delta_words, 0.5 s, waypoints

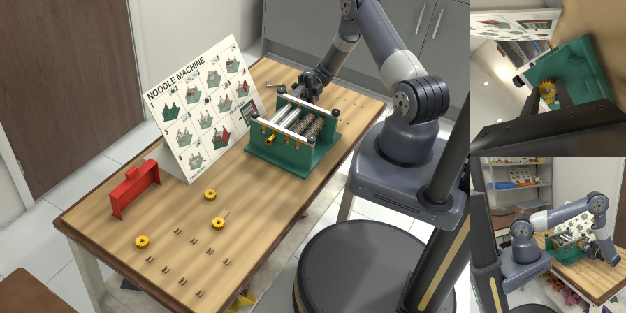R 208 941 1254, -58 0 -81, 21 97 -15, 34. Base. Camera 1791, 1 69 73, 100 -1 0

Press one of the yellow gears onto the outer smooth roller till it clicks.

R right 0 tipaway 0 open 15 B500499500
